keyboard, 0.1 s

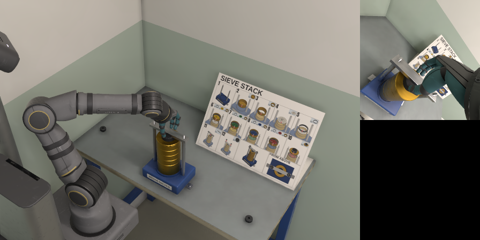R -27 980 1083, 0 100 0, 55 0 83, 39, tips 13 13 104, 18 63 105, 4 66 105. Base. Camera 1207, 1 65 76, 100 -1 0

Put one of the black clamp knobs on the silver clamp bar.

> r8 s1 x2 thumb 0 -1 0 index 0 2 0 middle 0 1 0
